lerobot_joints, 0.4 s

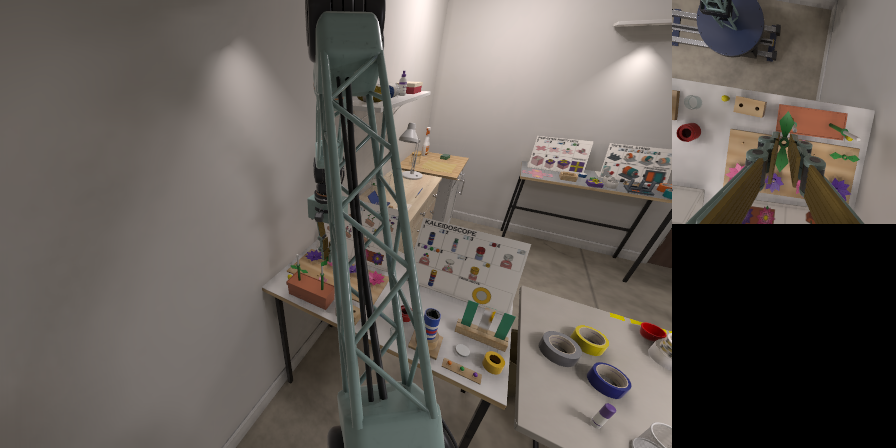R joints 52 38 107 0 35 36, 488 -590 242, 0 0 -100, 100 2 0, 16. Torso joints 230. Base. Camera 26 133 884, 44 -74 -51, -86 -51 0
{"j1.pos": 52.3, "j2.pos": 38.4, "j3.pos": 106.5, "j4.pos": 0.3, "j5.pos": 34.9, "j6.pos": 36.4, "grip.pos": 9, "t1.pos": 230.0, "forward.pos": 0.0, "left.pos": 0.0, "turn_left.pos": 0.0}

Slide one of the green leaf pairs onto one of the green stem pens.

{"j1.pos": 50.4, "j2.pos": 38.7, "j3.pos": 107.2, "j4.pos": 0.2, "j5.pos": 34.0, "j6.pos": 38.4, "grip.pos": 0, "t1.pos": 230.0, "forward.pos": -0.2, "left.pos": 0.0, "turn_left.pos": 0.0}
